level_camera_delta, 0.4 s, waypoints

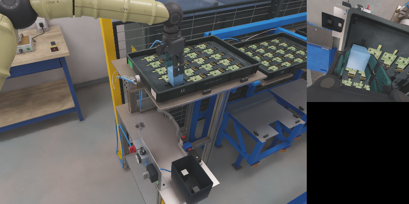R 94 471 788, 13 99 7, -43 0 90, 50. Camera 1007, 0 64 76, 100 0 0

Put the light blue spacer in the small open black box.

R499458500500500500488
